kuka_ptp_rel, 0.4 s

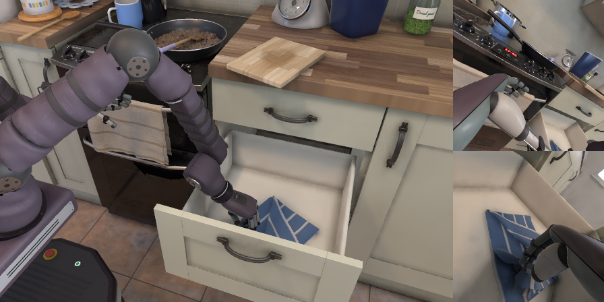R joints 35 38 -16 106 57 -23 -36, 367 -622 532, 0 0 -100, 28 -96 0, 0, tips 14 41 138, 21 44 141, 4 47 141, -13 43 136, -28 45 121. L joints -84 46 -23 135 31 -54 74, 414 -236 823, 25 -91 -33, -96 -27 -1, 114, tips 15 24 137, 21 -109 141, 4 -109 140, -13 -110 136, -28 -111 118. Torso joints 328. Camera -300 -817 1391, 72 26 -64, 34 -94 0

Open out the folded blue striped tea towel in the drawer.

R: PTP_REL {A1 -2.73, A2 -1.62, A3 -3.39, A4 -0.79, A5 4.12, A6 3.19, A7 -5.08}
